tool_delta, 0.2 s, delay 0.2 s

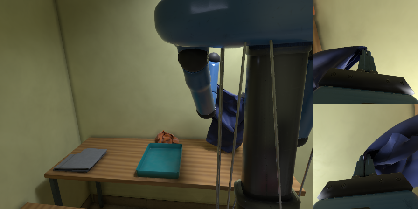R 576 325 1282, 19 23 96, -34 93 -16, 7. L 322 145 1364, -1 40 92, 25 -88 39, 1. Base. Camera 746, -2 25 97, 100 7 0

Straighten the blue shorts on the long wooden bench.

R508440506496501487499 L507503508496492493499 B500500500
